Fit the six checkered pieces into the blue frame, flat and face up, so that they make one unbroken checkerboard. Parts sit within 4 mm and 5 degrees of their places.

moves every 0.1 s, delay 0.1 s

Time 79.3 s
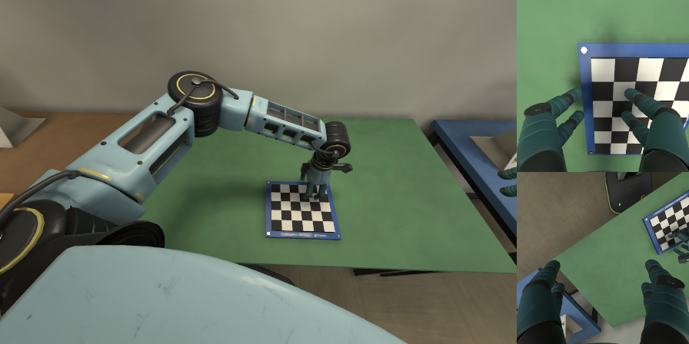C556 R611557278499600500417500556112t519434631i519566631m481566631r481434631e602504201 L541626324500600500496500400065t519541631i519460631m481460631r481540631e467550325 E521556

L486451491i500479500r500521500
L476450484t500509499m500489499
L469453480
L466461478t500502500
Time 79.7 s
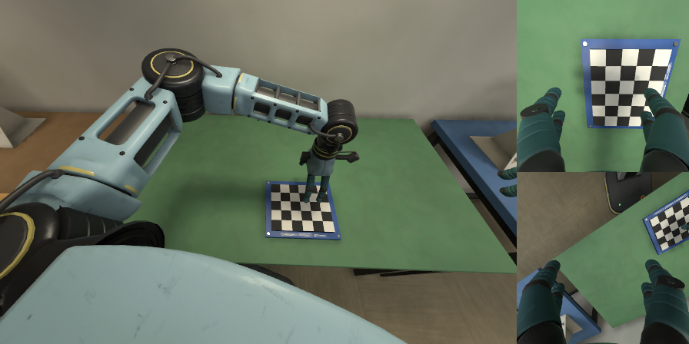C556 R610557278499600500417499556112t519434631i519566631m481566631r481434631e602504201 L537612321500600501496501400112t519564631i519435631m481435631r481565631e462542327 E521556

L469471480t500501500
L479483486
L489493493
L496498498
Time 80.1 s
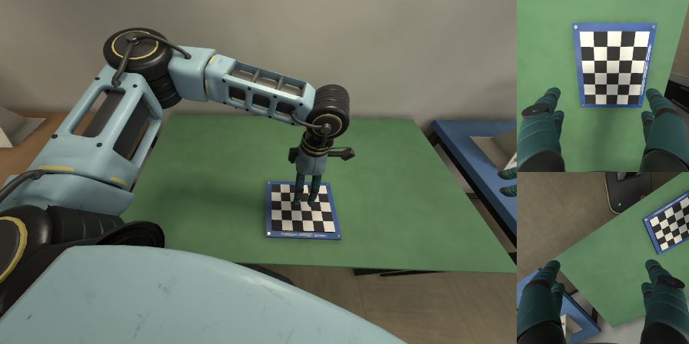C556 R611557278499600500417499556112t519434631i519566631m481566631r481434631e603504201 L527601315501600501495501400112t519566631i519434631m481434631r481566631e452536328 E521556

hold
hold
hold
hold
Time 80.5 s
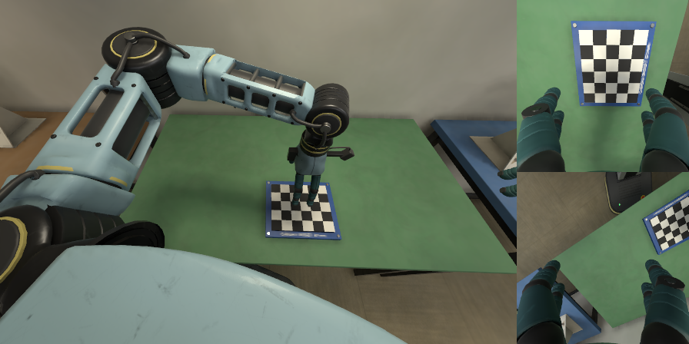C556 R611557278499600500417499556112t519434631i519566631m481566631r481434631e602504201 L526600314500600500496500400112t519566631i519434631m481434631r481566631e451535328 E521556

hold
hold
hold
hold
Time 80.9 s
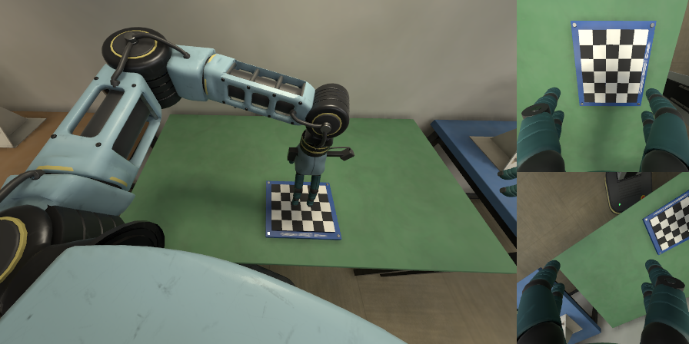C556 R611557278499600500417500556112t519434631i519566631m481566631r481434631e603504201 L526600314500600500496500400112t519566631i519434631m481434631r481566631e452535328 E521556

hold
hold
hold
hold
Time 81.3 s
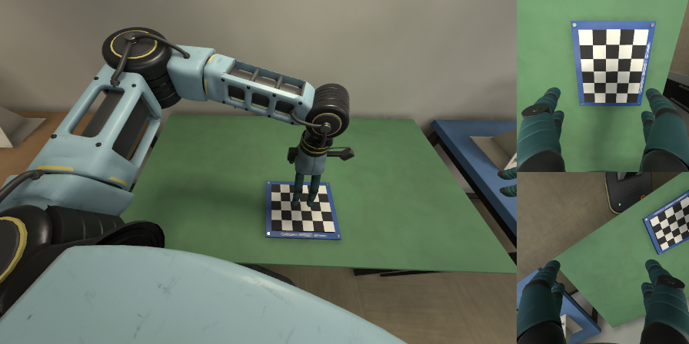C556 R611557278499600500417500556112t519434631i519566631m481566631r481434631e603504201 L526600314500600500496500400112t519566631i519434631m481434631r481566631e452535328 E521556

done
